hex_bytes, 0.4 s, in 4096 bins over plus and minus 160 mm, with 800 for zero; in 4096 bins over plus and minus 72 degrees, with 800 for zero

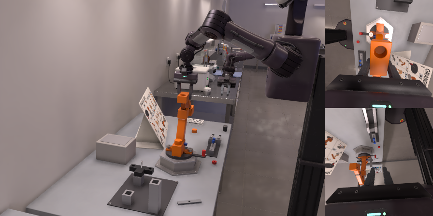R 392 429 1762, -23 57 -79, 96 0 -27, 23. L 126 378 1462, 0 100 3, -96 -1 28, 46. Base. Camera 1525, 1 29 96, 100 -4 0

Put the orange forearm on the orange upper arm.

8027FB800800800800CB5824811804800800800ACC800800800
